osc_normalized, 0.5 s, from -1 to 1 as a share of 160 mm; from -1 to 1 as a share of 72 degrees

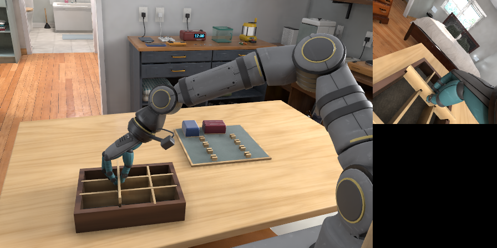R 421 336 68, 0 1 -100, 7 100 1, 0, tips 13 33 105, 18 46 105, 3 45 106. Base. Camera -178 414 503, 84 -33 -43, -34 -94 6

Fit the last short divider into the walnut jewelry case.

[0.004, -0.002, -0.011, -0.009, -0.016, 0.000, 1.00, 0.000, 0.000, 0.000, 0.000, 0.000, 0.000, 0.000, 0.000, 0.000, 0.000, 0.000, 0.000]
